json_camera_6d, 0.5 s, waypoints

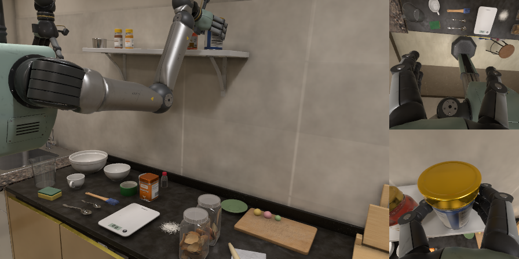R 83 -406 1213, 53 17 83, 81 16 -56, 69, tips 0 -46 145, 23 39 146, 0 40 147, -23 41 147. L -567 -268 1131, -4 97 23, 85 15 -51, 126, tips 0 76 145, 23 -74 147, 0 -74 147, -23 -74 147. Camera 1488, 4 -97 -23
{"right": {"position": [0.083, -0.406, 1.213], "rotation": [0.231, -0.972, 0.051, 0.814, 0.165, -0.557], "gripper": 0.069, "thumb": [0.000, -0.046, 0.145], "index": [0.023, 0.039, 0.146], "middle": [0.000, 0.040, 0.147], "ring": [-0.023, 0.041, 0.147]}, "left": {"position": [-0.567, -0.268, 1.131], "rotation": [0.532, -0.176, 0.828, 0.846, 0.154, -0.511], "gripper": 0.126, "thumb": [0.000, 0.076, 0.145], "index": [0.023, -0.074, 0.147], "middle": [0.000, -0.074, 0.147], "ring": [-0.023, -0.074, 0.147]}}

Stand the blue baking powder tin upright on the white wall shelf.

{"right": {"position": [0.084, -0.406, 1.212], "rotation": [0.237, -0.970, 0.054, 0.813, 0.168, -0.557], "gripper": 0.071, "thumb": [0.000, -0.048, 0.145], "index": [0.023, 0.040, 0.146], "middle": [0.000, 0.041, 0.147], "ring": [-0.023, 0.042, 0.147]}, "left": {"position": [-0.565, -0.268, 1.133], "rotation": [0.532, -0.176, 0.828, 0.846, 0.155, -0.511], "gripper": 0.126, "thumb": [0.000, 0.076, 0.145], "index": [0.023, -0.074, 0.147], "middle": [0.000, -0.074, 0.147], "ring": [-0.023, -0.074, 0.147]}}
